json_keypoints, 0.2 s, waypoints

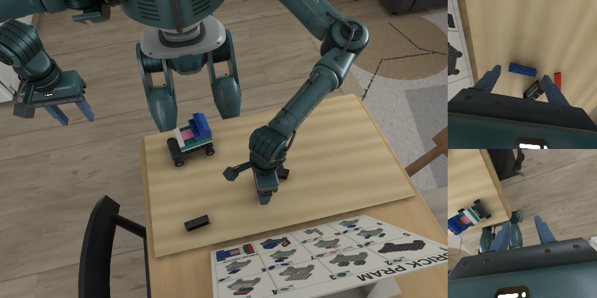R 340 -271 242, 0 0 -100, -2 -100 0, 50. L 516 140 56, 0 0 -100, -100 5 0, 86. Base. Camera 793 21 752, -50 5 -86, 18 98 -4
{"right": {"points": [340.2, -270.8, 361.6, 341.2, -235.8, 241.5, 339.6, -306.2, 241.6]}, "left": {"points": [515.3, 140.1, 175.8, 463.0, 142.6, 55.6, 568.5, 137.7, 56.0]}, "base": [0.0, 0.0, 0.000]}

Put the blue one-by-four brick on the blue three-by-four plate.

{"left": {"points": [515.1, 138.5, 169.8, 462.8, 141.8, 49.6, 568.2, 135.4, 50.0]}, "base": [0.2, -0.1, 0.000]}
